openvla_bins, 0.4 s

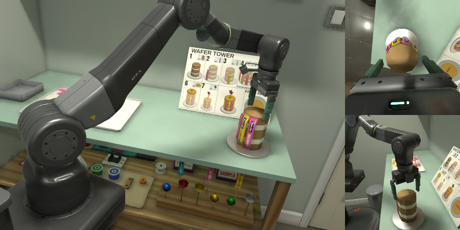R 310 -21 973, -10 88 46, -18 -47 87, 110. Base. Camera 561, 9 -88 -46

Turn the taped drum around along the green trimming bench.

126 148 139 128 128 128 255 128 128 128
